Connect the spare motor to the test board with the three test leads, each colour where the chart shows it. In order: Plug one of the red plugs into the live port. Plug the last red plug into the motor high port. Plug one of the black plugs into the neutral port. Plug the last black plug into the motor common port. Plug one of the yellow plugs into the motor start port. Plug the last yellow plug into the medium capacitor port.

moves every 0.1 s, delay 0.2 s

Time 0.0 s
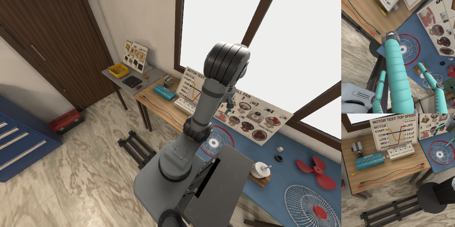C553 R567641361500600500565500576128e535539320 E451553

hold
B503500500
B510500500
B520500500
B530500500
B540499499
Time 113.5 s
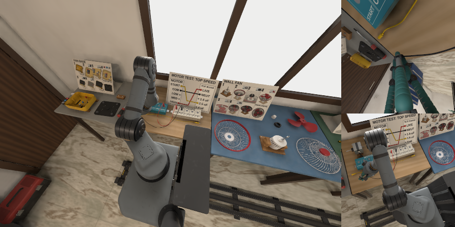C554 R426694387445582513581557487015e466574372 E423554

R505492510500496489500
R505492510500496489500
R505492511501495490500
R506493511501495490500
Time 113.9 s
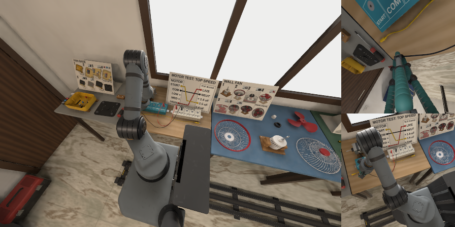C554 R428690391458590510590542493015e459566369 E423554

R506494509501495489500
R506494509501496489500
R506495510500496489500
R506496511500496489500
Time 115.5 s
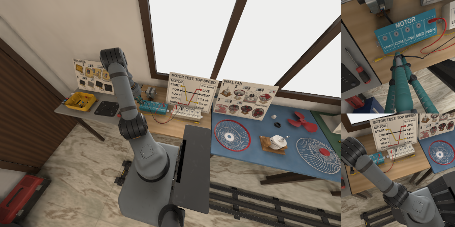C554 R438682409518598511596480521014e438565365 E423554

R506500511501495489500
R507501512501495488500
R507504514501495488500
R508507514501496489500
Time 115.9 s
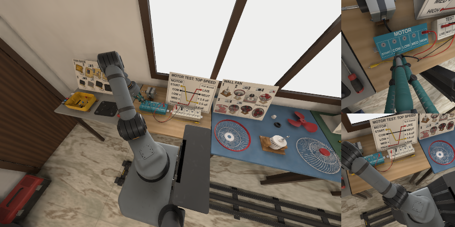C554 R441682414533593514589464528014e433570367 E423554

R508509514501496489500
R507510513501495490500
R505513510501496492500
R503516506501497495500
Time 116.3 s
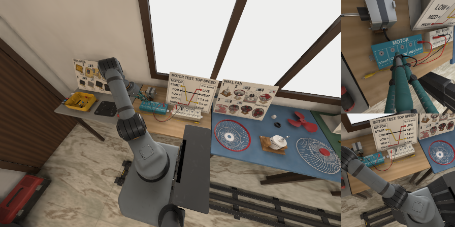C554 R444686420547587517580450533014e428580370 E423554

R501516503
R500513501
R500507500500500500500
hold
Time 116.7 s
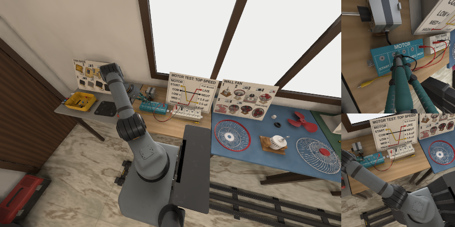C554 R445692422550584519577446535014e426586372 E423554

hold
hold
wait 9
R500501501
R500501502
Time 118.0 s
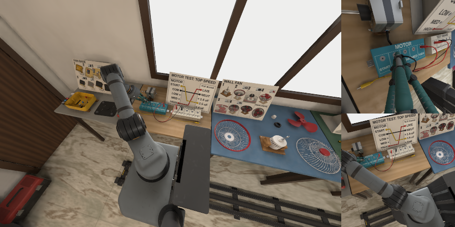C554 R445692422550584519577446535014e426587372 E423554

R500502502
R500502501
R500502501
R500502501
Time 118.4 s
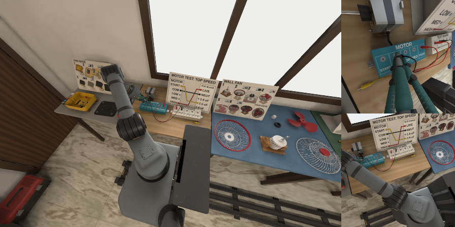C554 R445693423550584519577446535014e426588373 E423554

R500503500
R500504500
hold
hold
